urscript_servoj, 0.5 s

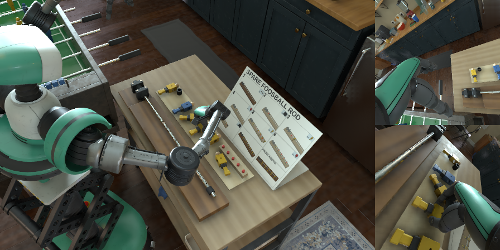R joints 68 61 -71 78 111 -59 -63, 542 -299 817, 0 0 -100, 39 92 0, 15, tips 15 24 124, 16 65 125, 6 44 69, -10 40 61, -21 40 55. L joints 113 21 -53 86 65 -115 53, 509 64 1269, 0 0 -100, -100 0 0, 96, tips 15 12 123, 21 -106 124, 4 -106 125, -13 -107 122, -28 -104 102. Torso joints 233. Base. Camera -204 -790 1890, 51 39 -77, 60 -80 0
servoj([1.1875, 1.0632, -1.2386, 1.3660, 1.9330, -1.0363, -1.1022]) # right
rq_move(215) # right
set_thumb([0.015, 0.024, 0.124]) # right
set_index([0.016, 0.065, 0.125]) # right
set_middle([0.006, 0.044, 0.069]) # right
set_ring([-0.010, 0.040, 0.061]) # right
set_little([-0.021, 0.040, 0.055]) # right
servoj([1.9693, 0.3700, -0.9315, 1.5038, 1.1375, -2.0012, 0.9220]) # left
rq_move(0) # left
set_thumb([0.015, 0.012, 0.123]) # left
set_index([0.021, -0.106, 0.124]) # left
set_middle([0.004, -0.106, 0.125]) # left
set_ring([-0.013, -0.107, 0.122]) # left
set_little([-0.028, -0.104, 0.102]) # left
set_torso([0.233])
set_base([0.000, 0.000, 0.0000])

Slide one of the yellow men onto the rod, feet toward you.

servoj([1.1790, 1.2919, -1.1659, 1.5555, 2.0006, -1.1094, -1.0980]) # right
rq_move(254) # right
set_thumb([0.017, 0.046, 0.118]) # right
set_index([0.018, 0.044, 0.118]) # right
set_middle([0.006, 0.044, 0.063]) # right
set_ring([-0.009, 0.041, 0.057]) # right
set_little([-0.021, 0.041, 0.051]) # right
servoj([1.9701, 0.3691, -0.9316, 1.5047, 1.1377, -2.0022, 0.9235]) # left
